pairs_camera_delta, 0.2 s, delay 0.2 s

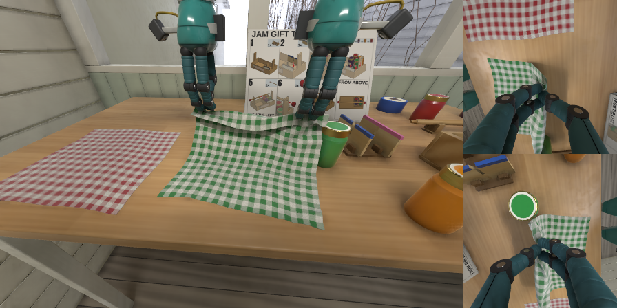R 137 -79 277, 0 82 58, -23 56 -80, 0, tips 0 -6 146, 12 5 147, -12 4 147. L -51 -104 313, 0 82 57, 24 -56 80, 0, tips 0 6 146, 12 -4 148, -12 2 146. Base. Head 5 35. Camera 219, 0 -82 -57

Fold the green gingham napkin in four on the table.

R: position x=-4 y=+16 z=+6 grip=+1 thumb thumb_x=+0 thumb_y=+10 thumb_z=-5 index index_x=+0 index_y=-8 index_z=-3 middle middle_x=+0 middle_y=-7 middle_z=-3 | L: position x=-5 y=+15 z=+8 thumb thumb_x=+0 thumb_y=-9 thumb_z=-4 index index_x=+0 index_y=+10 index_z=-5 middle middle_x=+0 middle_y=+4 middle_z=-2
